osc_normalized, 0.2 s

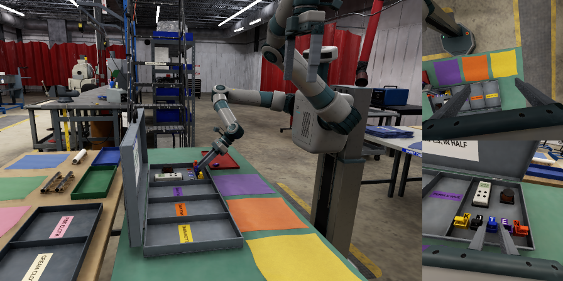R 648 -35 57, 70 0 -71, 0 -100 0, 31. L 459 562 526, 0 0 -100, 0 100 0, 128. Base. Camera 862 1320 537, -19 -95 -24, -98 19 2

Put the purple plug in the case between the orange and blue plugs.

[-0.025, -0.005, 0.114, 0.001, -0.005, 0.007, 0.51, 0.000, 0.000, 0.000, 0.000, 0.000, 0.000, -1.00, 0.000, 0.000, 0.000]
